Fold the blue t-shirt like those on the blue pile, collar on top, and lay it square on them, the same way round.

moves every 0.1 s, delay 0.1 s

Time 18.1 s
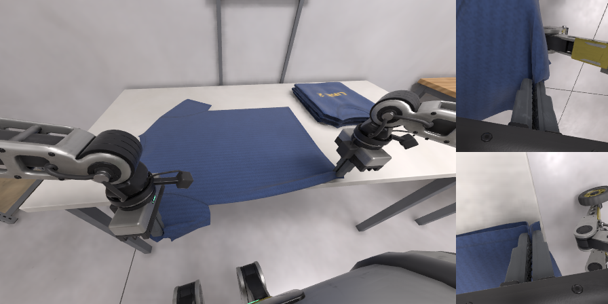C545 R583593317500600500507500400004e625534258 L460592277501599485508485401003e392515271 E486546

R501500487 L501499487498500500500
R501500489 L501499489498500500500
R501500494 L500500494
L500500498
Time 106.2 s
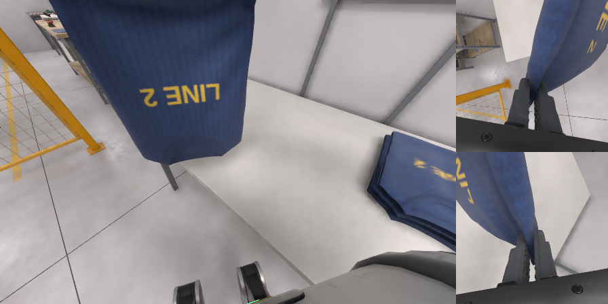C545 R504497331485577563481436574007e581472285 L448495317485577562519564426008e398479250 E486546

L501500500
R501500500
hold
hold
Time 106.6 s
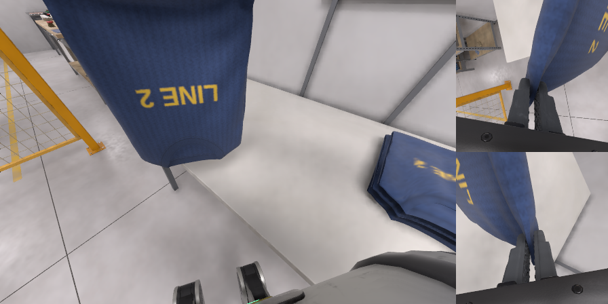C545 R503497331485577562481436574007e581472284 L448495317484577562518564426008e398479250 E486546

hold
hold
hold
hold
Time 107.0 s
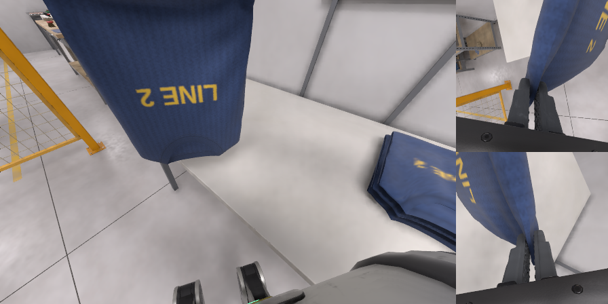C545 R503497331485577562481436574007e581472284 L448495317484577562518564426008e398479250 E486546

hold
hold
hold
hold
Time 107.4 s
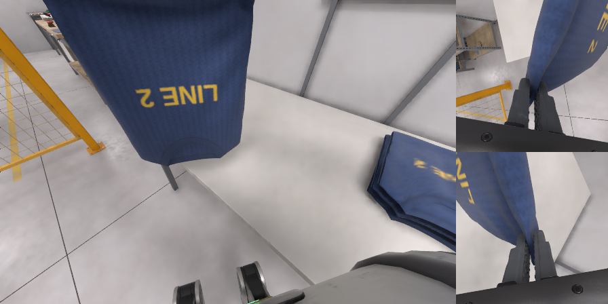C545 R503497331485577562481436574007e581472284 L448495317484577562518564426008e398479250 E486546

hold
hold
hold
hold
hold
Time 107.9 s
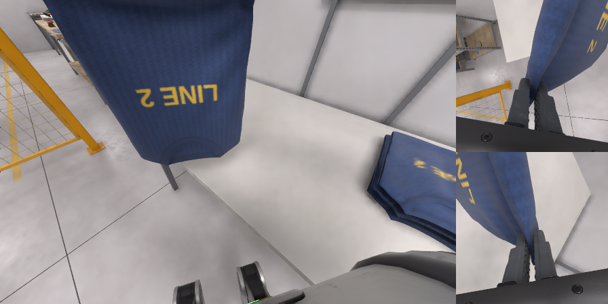C545 R503497331485577562481436574007e581472284 L448495317484577562518564426008e398479250 E486546

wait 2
B496500500
B485500500
B471500500
B458500500
B448500500
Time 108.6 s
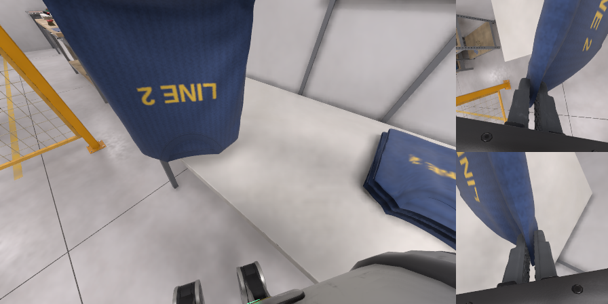C545 R504497331485577562481436575007e582472282 L448495317484577562519564426008e399479247 E486546

L500499499 B442500500
B440500500
B441500500
B446500500
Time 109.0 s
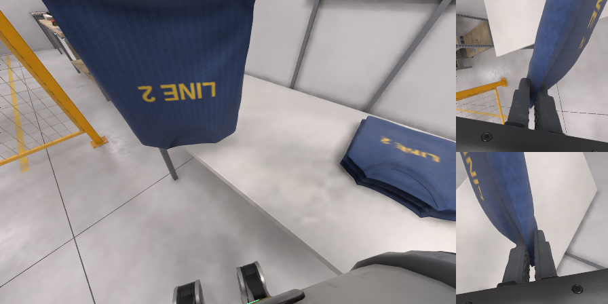C545 R503497331485577562481436574007e582472281 L448495317484576562518564426008e399479247 E486546

B456500500
B468500500
B481500500
B494500499
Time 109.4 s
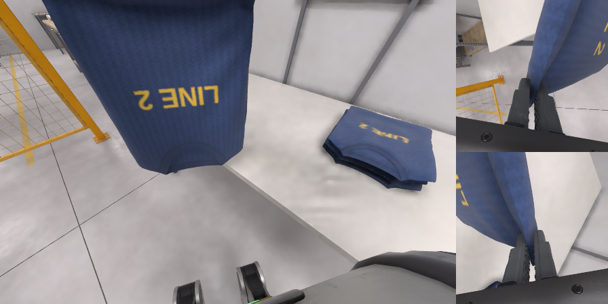C545 R503497331485577563481436574007e581472284 L448495317484576563518565426008e398479249 E486546

B501500493
B502500484
B500500474
B499500465
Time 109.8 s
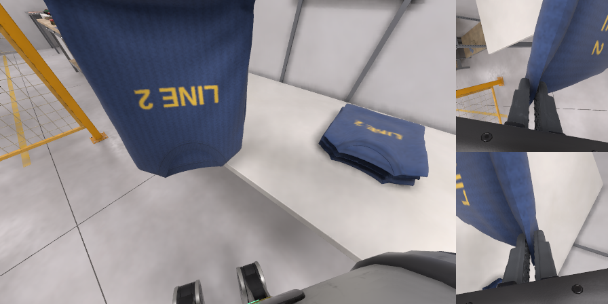C545 R504497331485577562481436574007e582472283 L448495317484577562519564426008e398479251 E486546

L501500500 B499500456
R501500500 L501500501 B499500448
B500500441
L501499499500501500500 B500500434
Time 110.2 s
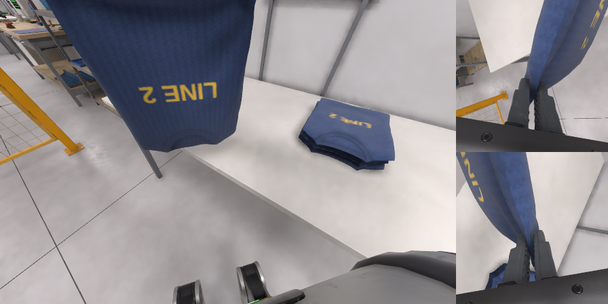C545 R504497331485577562481436574007e583472282 L448495318484577562519564426008e399479252 E486546

B500500429
R501500500500501500500 L500500500 B500500425
B500500422
B500500420
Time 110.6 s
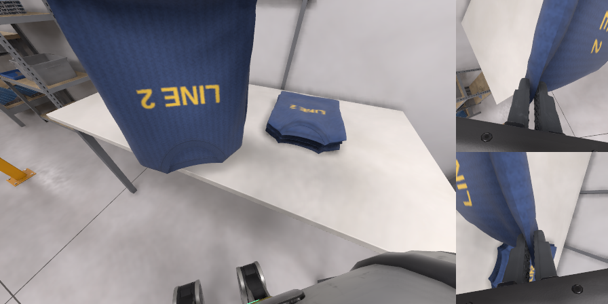C545 R504497331485577562482436575007e583472282 L448495317485577562518564425008e399479253 E486546

B500500419
B500500419
B500500421
B500500423
